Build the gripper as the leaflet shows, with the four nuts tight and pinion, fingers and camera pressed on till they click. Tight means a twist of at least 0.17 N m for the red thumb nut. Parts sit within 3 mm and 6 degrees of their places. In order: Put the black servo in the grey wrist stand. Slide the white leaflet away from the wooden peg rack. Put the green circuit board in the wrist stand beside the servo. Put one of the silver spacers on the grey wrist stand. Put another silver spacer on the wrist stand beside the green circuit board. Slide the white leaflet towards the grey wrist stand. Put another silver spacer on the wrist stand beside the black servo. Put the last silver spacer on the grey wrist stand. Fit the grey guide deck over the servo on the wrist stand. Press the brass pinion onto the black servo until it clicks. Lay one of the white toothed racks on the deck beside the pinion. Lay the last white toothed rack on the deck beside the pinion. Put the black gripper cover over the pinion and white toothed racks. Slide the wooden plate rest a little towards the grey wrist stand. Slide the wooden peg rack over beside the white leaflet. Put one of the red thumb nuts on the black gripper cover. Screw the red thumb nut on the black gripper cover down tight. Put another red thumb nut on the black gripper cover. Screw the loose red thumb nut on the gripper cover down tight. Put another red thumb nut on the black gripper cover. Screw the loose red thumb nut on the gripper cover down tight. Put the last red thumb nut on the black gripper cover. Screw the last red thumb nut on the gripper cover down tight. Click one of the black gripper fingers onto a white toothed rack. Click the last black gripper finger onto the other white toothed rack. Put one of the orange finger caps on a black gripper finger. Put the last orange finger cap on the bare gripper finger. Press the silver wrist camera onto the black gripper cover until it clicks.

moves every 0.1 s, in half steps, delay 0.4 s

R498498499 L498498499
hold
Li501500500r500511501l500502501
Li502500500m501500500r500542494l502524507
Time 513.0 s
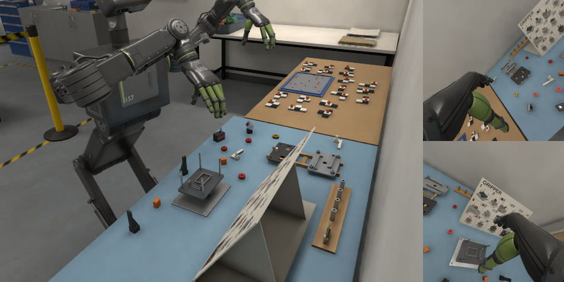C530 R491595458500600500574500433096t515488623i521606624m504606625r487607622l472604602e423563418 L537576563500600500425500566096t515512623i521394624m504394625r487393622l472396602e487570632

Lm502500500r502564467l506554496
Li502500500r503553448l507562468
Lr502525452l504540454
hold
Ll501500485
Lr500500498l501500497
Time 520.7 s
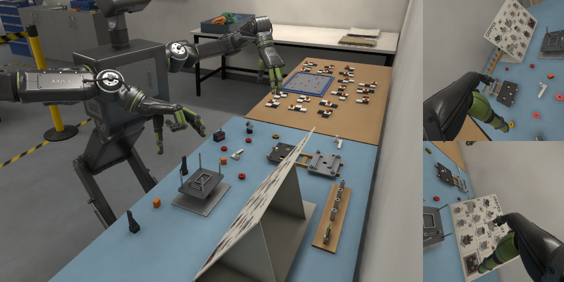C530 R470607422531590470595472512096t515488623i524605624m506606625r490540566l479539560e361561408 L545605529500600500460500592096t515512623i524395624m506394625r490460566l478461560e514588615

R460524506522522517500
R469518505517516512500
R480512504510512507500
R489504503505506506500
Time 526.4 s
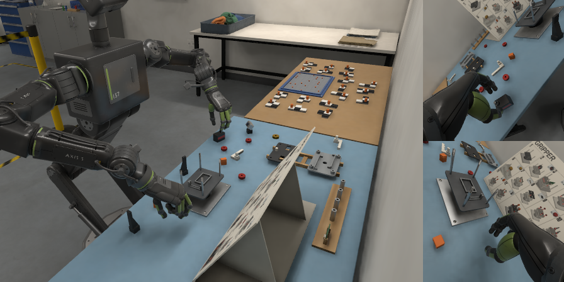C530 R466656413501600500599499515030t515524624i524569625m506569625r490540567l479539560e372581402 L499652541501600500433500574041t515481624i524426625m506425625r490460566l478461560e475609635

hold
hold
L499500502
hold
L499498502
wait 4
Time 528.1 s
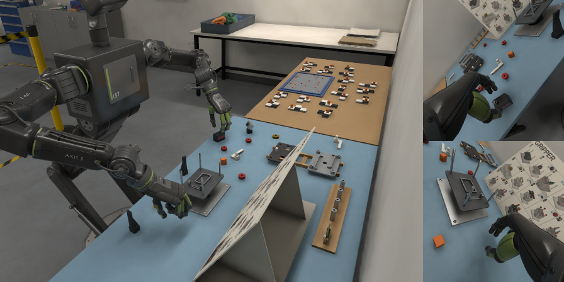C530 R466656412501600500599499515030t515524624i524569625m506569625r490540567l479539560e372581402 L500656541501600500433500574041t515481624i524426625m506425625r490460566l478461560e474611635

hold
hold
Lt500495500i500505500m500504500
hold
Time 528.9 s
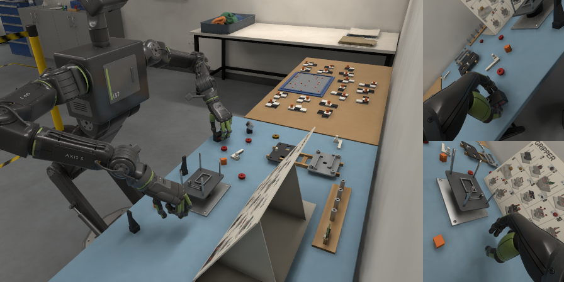C530 R466656413501600500599499515030t515524624i524569625m506569625r490540567l479539560e372581402 L500664541501600499433501574034t515478624i524429625m506428625r490460566l478461560e473613635

Lt500496500i500505500m500504500
Lt500501500i500499500m500504500
Li500499500m500504500
Lt500491498i499506499m500503499r500500499
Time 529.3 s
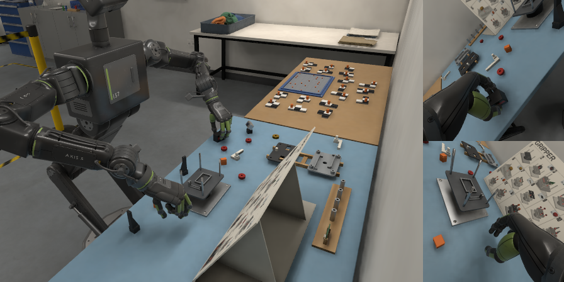C530 R466656413501600500599499515030t515524624i524569625m506569625r490540567l479539560e372581402 L500664541501600499433501574027t515475624i524434626m506432625r490460566l478461560e473613635

Lt502473492i498515496m500509496r500500497l501500498
Lt504459482i497521492m499516492
Lt506457479i497522491m499519490r500500497l501500497
Lt506457479i497523490m499520490r500500497l501500497
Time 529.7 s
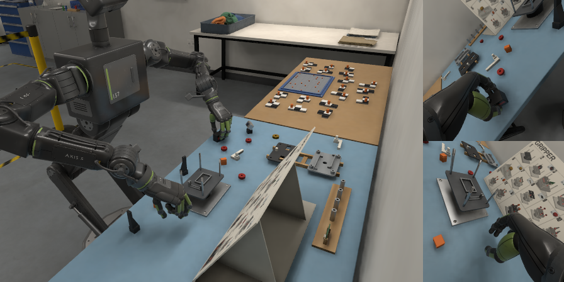C530 R466656412501600500599499515030t515524624i524569625m506569625r490540567l479539560e372581402 L500663541501600499433501574026t515476624i524434626m506435625r490460566l478461560e473613635

hold
Lr500500497l500500498
Li496523491r500500497l500500498
L497496501
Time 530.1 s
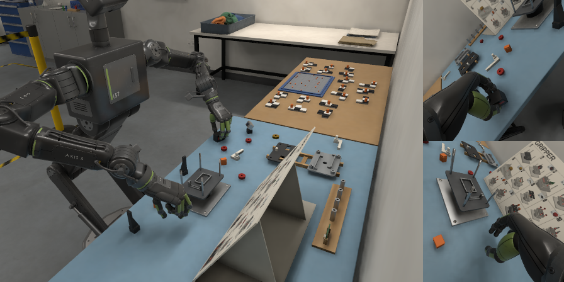C530 R466656413501600500599499515030t515524624i524569625m506569625r490540567l479539560e372581402 L500664541501600499433501574021t515472624i524436625m505435625r490460563l479461557e473613635

L499484502r500499497l500499498
L503468503
L514454509
L524446516t508457479i494522491r500499499l500499498
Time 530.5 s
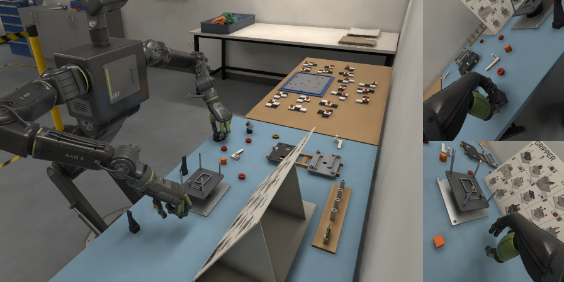C530 R466656413500600500599499515030t515524624i524569625m506569625r490540567l479539560e372581402 L500663541501600500433501574021t514472624i526437625m506435625r490460559l479461554e473613635

L533452523
L536466524
L535482522r500499499l500499499
L528492519
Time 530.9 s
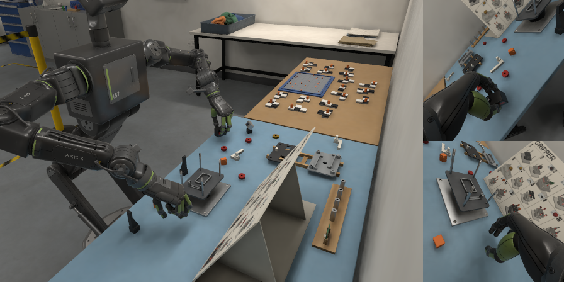C530 R466656412500600500599499515030t515524624i524569625m506569625r490540567l479539560e372581402 L503655543501600499433501574021t514472624i526437625m506435625r490459557l478460552e474608637

L519498514
L513502511
L506502506
L503500503
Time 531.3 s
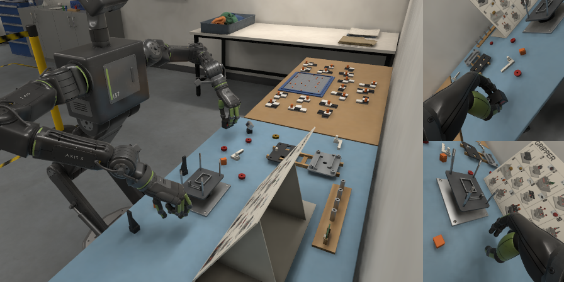C530 R466656413500600500599499515030t515524624i524569625m506569625r490540567l479539560e372581402 L511650547501600499433501574021t516472624i523436626m505436624r490458556l478458551e473602639

hold
hold
L497498501t505457478i498524490m500518491r499499500
hold
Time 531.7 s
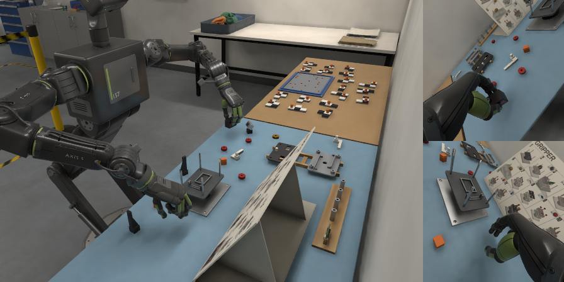C530 R466656413500600500599499515030t515524624i524569625m506569625r490540567l479539560e372581402 L513651549501600499433501574021t516472624i523436626m505436624r490458556l478458550e473601640

B501500499
B506501493
B517503481
B529505468
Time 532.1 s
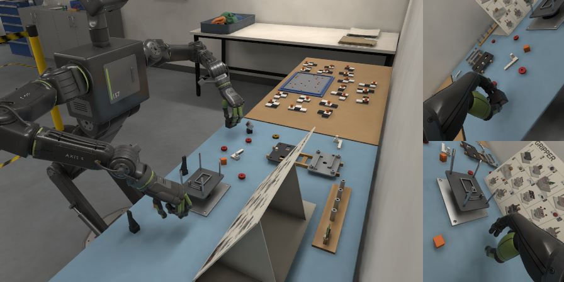C530 R466656413500600500599499515030t515524624i524569625m506569625r490540567l479539560e372581402 L513651549501600499433501574021t516473624i526437625m507436625r490457556l478458550e473601640

R508504496499500502500 B539506456
B548507447
B554507441
B556507438
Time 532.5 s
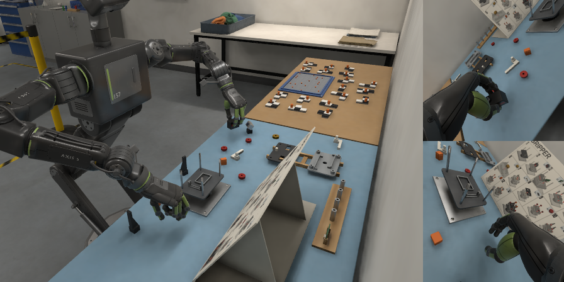C530 R465655407501600500600499509030t515524624i524569625m506569625r490540567l479539560e372581401 L519650541502600499437502578021t514472624i527437625m507435625r489457556l478458550e485601633

Lt508457479m498520491 B556507437
B553507440
B547507447
R497496503 B540506456
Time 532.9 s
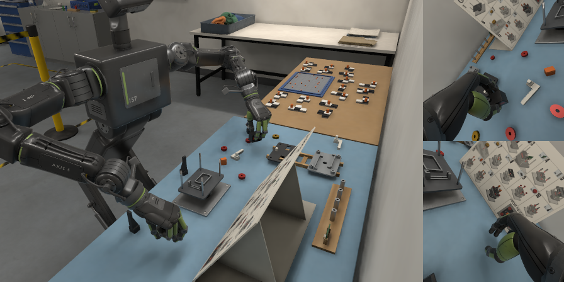C530 R464656387500600500600500492030t515524624i524569625m506569625r490540567l479539560e370581397 L541651509501600499452501587021t514472624i527437625m507435625r489457556l478458550e522601606

B530504466
Lt509457478i493523490 B518503479
hold
hold
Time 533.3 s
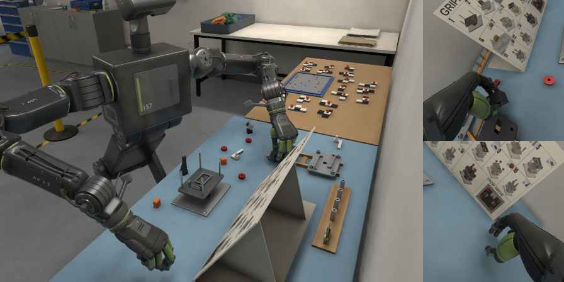C530 R459656368500600500597500475030t515524624i524569625m506569625r490540567l479539560e367581395 L555651476500600499467501594021t515472624i527437625m507435625r489457556l478458550e552601576

hold
hold
Lt504457478m499517492
hold
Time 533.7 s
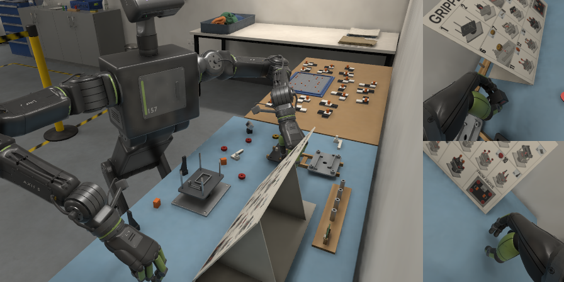C530 R457656365500600500596500472030t515524624i524569625m506569625r490540567l479539560e366581395 L556651469501600499470501595021t518473624i524436625m506437625r489457556l478458550e558601569

hold
hold
R498496506 L497494503
R501492517500498500500 L490484499500504500500
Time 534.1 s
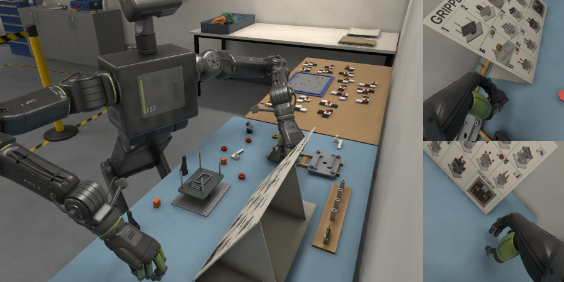C530 R457656365500600500596500472030t515524624i524569625m506569625r490540567l479539560e367581394 L557651469500600499470501595021t518473624i524436625m506437625r489457556l478458550e558601569

R504488533500494500500 L480472496500510500500
R510482555500488500500 L466454494500522500500t503457479
R512478575500482500500 L454440492500534500500
R514480590500476500500 L449438490500546500500
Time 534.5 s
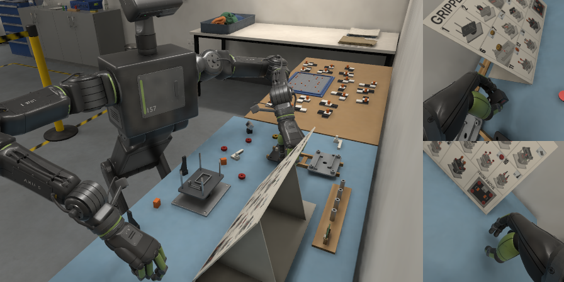C530 R457656366500600500596500473030t515524624i524569625m506569625r490540567l479539560e367581394 L556650469500600499471501596021t518473624i524436625m506437625r489457556l478458550e558601568

R517486600500474500500 L447442488500554500500
R518494602500474500500e510490495 L449446488500558500500
R516502597500474500500 L449452488500560500500
R513508584501476498500 L445454487500560500500
